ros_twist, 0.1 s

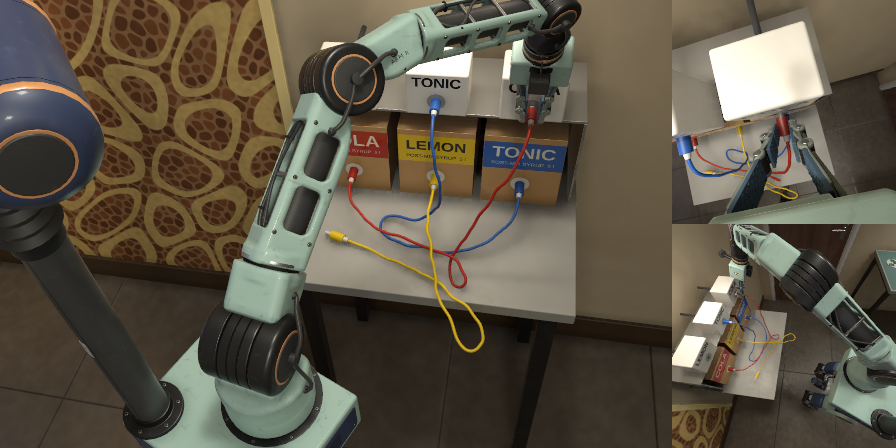R 715 -78 1106, 27 12 -96, 39 -92 0, 19. Base. Camera -242 -425 1960, 49 44 -75, 58 -81 -10

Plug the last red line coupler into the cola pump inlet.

twist: {linear: {x: 0.042, y: 0.016, z: -0.007}, angular: {x: 0.00, y: 0.00, z: 0.00}}
gripper: {position: 0.000}
cmd_vel: {linear: {x: 0.000, y: 0.000}, angular: {z: 0.00}}
